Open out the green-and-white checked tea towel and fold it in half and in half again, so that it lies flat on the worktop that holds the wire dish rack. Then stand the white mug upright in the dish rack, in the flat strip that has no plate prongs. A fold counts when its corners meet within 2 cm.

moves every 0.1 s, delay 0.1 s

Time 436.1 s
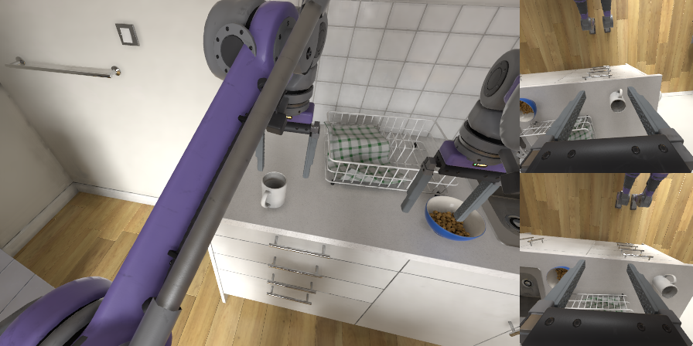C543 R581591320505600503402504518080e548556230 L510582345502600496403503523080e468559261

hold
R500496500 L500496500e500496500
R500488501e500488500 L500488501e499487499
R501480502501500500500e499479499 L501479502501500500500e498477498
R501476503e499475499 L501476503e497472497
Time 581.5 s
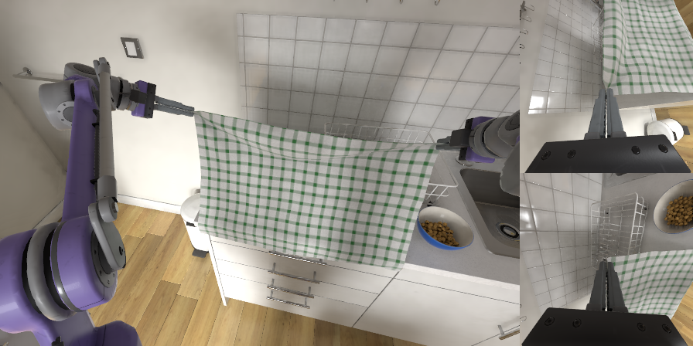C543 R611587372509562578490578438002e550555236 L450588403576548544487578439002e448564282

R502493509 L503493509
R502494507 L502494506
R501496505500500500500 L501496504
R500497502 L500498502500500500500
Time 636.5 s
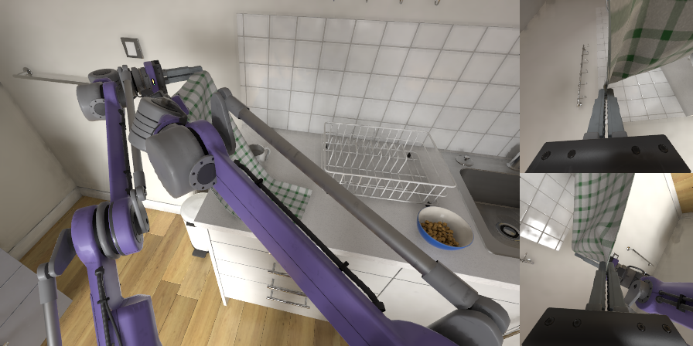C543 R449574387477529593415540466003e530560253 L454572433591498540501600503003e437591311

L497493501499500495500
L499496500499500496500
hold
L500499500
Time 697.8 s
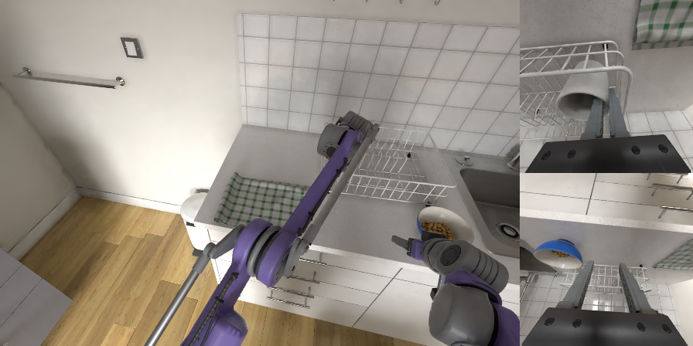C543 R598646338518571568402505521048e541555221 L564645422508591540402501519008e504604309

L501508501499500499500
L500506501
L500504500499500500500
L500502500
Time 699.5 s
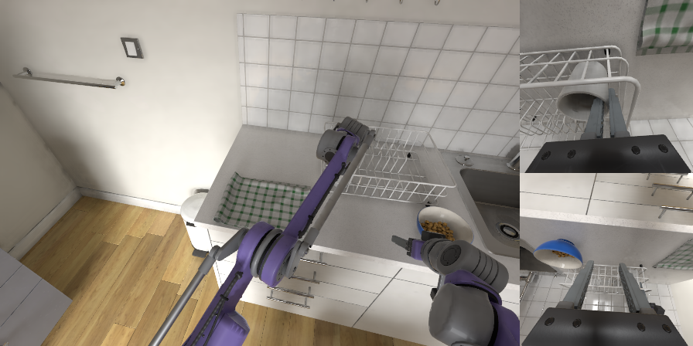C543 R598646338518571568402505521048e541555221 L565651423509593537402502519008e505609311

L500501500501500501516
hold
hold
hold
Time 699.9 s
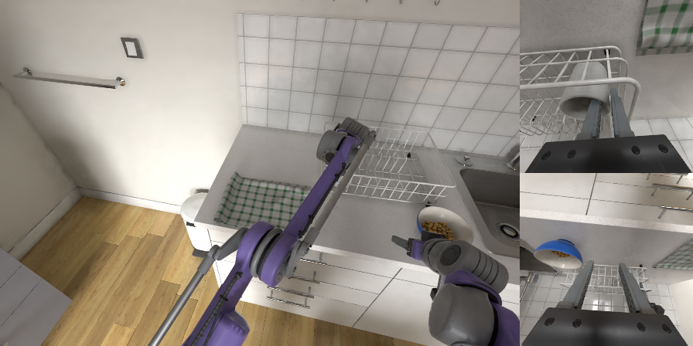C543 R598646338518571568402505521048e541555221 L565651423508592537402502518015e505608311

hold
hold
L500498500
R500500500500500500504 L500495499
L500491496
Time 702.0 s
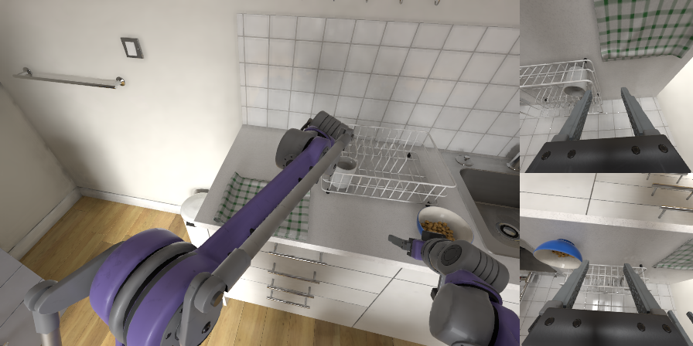C543 R598646338518571568402505521069e541555221 L536621395512584552402501521058e478562275

L452499483502501500504
L450500483
R500500499500500499504 L450501483502500500504
R500500500 L450500485502501500500
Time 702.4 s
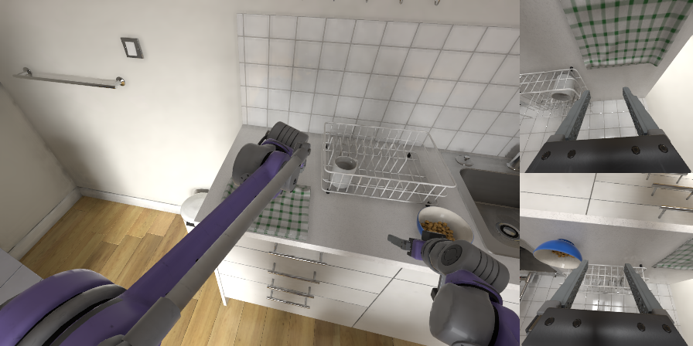C543 R598646338518571568402505521073e541555221 L515621388513583555403501523066e467556261

L451499486502501500504
L451499486502500500500
R500500500500500500503 L451499486502500500500
L453500486502500500500
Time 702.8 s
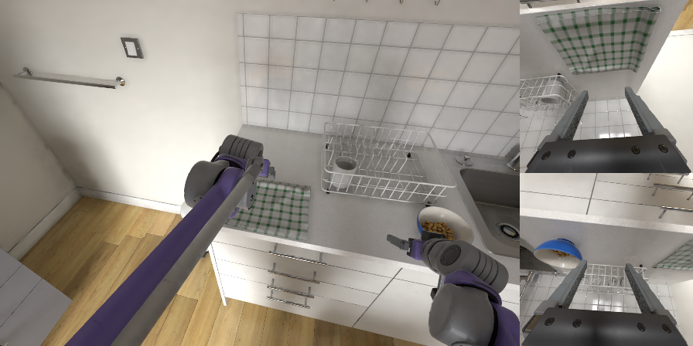C543 R598646338518571568402505521076e541555221 L494621381514581557403501524070e460555247

L455501487502500500504
L457504487501500500500
L457506488501500500500
L457507488501500500500
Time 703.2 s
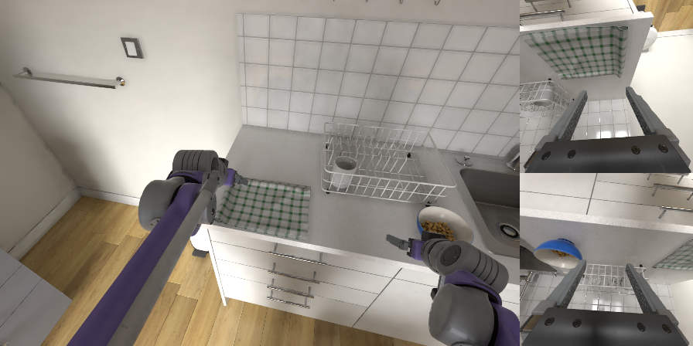C543 R598646338518571568402505521076e541555221 L475622375515579559403501524074e460555236

R500500500500500500503 L458508488501500500504
L459509487501500500500
R500500500500501500504 L460510487501499500500
L465509489501499500500
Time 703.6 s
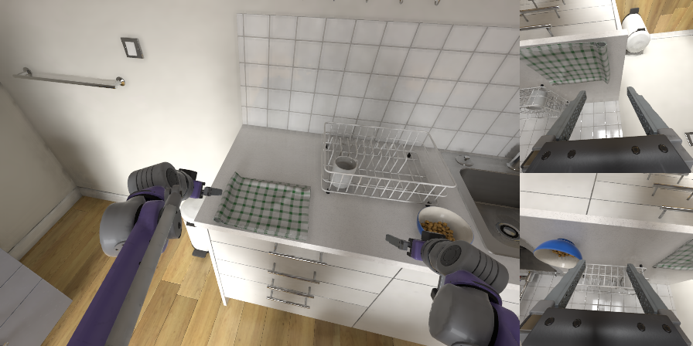C543 R598646338518571568402505521080e541555221 L457626369516578561403501525078e464556230

L470508491501500500500
L477507494
L484505497
L492502499
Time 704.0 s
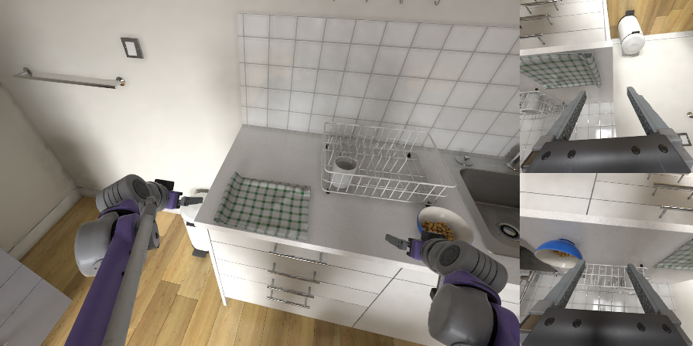C543 R598646338519571568402505521080e541555221 L445629365516577562403501525078e468556230

hold
hold
hold
hold
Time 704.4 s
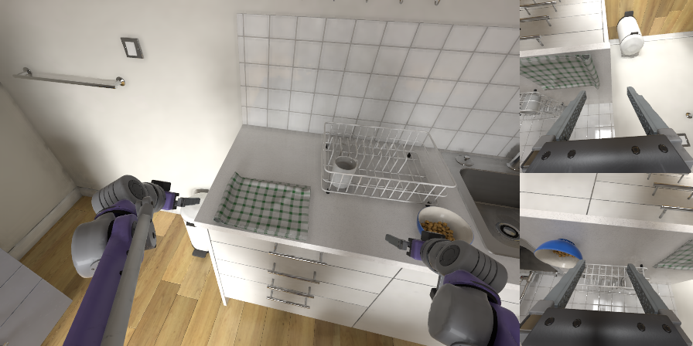C543 R598646338519571568402505521080e541555221 L444629365516577562403501524078e468556230

hold
hold
hold
hold
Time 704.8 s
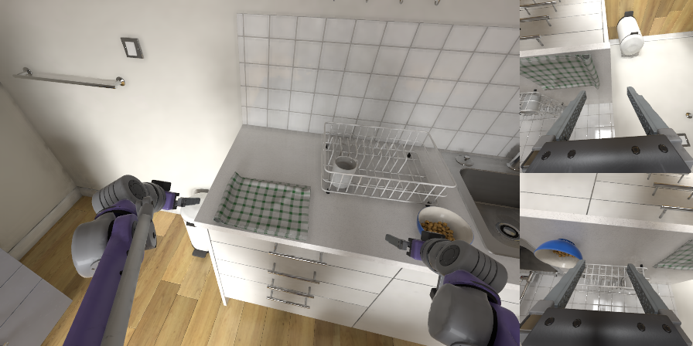C543 R598646338519571568402505521080e541555221 L444629365516577562403501524078e468556230

hold
hold
hold
hold
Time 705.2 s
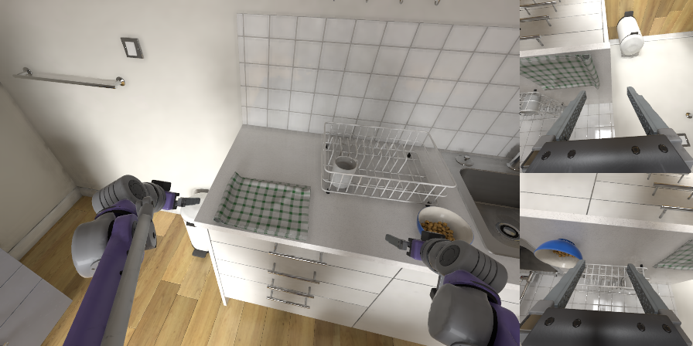C543 R598646338519571568402505521080e541555221 L444629365516577562403501524078e468556230

done
